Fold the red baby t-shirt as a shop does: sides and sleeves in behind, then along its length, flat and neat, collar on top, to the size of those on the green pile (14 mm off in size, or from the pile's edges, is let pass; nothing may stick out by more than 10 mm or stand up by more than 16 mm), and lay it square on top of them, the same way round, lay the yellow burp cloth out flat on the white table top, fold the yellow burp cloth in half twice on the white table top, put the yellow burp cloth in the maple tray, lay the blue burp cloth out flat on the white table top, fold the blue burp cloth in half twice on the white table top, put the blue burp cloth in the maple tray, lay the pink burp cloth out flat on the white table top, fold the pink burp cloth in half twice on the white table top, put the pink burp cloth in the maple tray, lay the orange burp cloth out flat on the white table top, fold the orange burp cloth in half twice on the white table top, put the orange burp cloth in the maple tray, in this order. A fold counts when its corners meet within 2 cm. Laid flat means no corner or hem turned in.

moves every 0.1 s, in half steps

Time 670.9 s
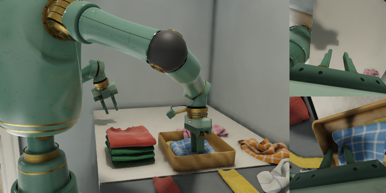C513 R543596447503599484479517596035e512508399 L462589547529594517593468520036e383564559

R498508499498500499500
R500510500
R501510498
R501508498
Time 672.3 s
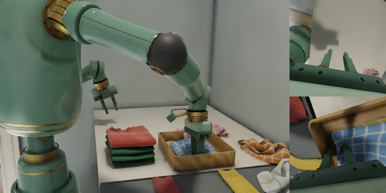C513 R544599447503598483480517596031e512510400 L462589547529594517593468520036e383564559

R499504504500500500495
R499502504
R499502504500500500496
R498502506
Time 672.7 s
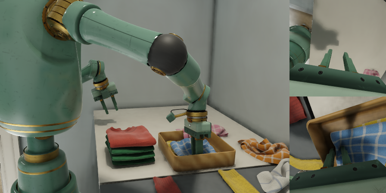C513 R543600447503599483480517596022e512510401 L462589547529594517593468520036e383564559

R499502504500500500496
R498502506
R498502506500500500495
R498502506
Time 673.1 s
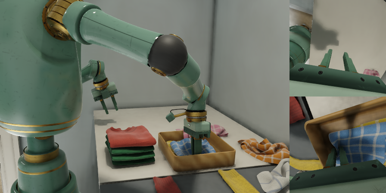C513 R543600449503599483480517596012e513510401 L462589547529594517593468520036e383564559

R499502504498500499497
R498502506
R499502504500500500497
R499504504
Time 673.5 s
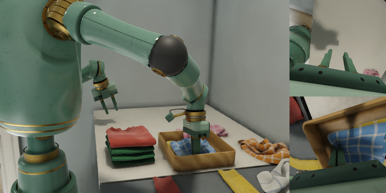C513 R543600449504598482480518596003e513511402 L462589547529594517593468520036e383564559

R499502504
hold
hold
R499504502
hold
R499502502
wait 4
